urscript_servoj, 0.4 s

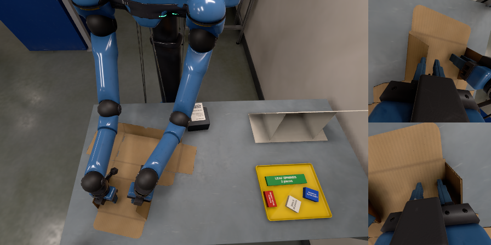R joints -13 46 52 -3 -87 12, 718 -83 17, 21 0 -98, 1 -100 0, 38. L joints -10 38 75 13 -91 16, 698 55 71, 32 -28 -91, 1 -96 29, 22. Torso joints 583. Base. Camera 698 253 894, -45 -8 -89, -19 98 2
servoj([-0.2212, 0.8097, 0.9088, -0.0471, -1.5137, 0.2086]) # right
rq_move(151) # right
servoj([-0.1768, 0.6605, 1.3059, 0.2196, -1.5904, 0.2780]) # left
rq_move(196) # left
set_torso([0.583])
set_base([0.000, 0.000, 0.0000])

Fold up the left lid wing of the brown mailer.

servoj([-0.2240, 0.8133, 0.8728, -0.0453, -1.4857, 0.2128]) # right
rq_move(147) # right
servoj([-0.1832, 0.6438, 1.2308, 0.2476, -1.4979, 0.2749]) # left
rq_move(206) # left
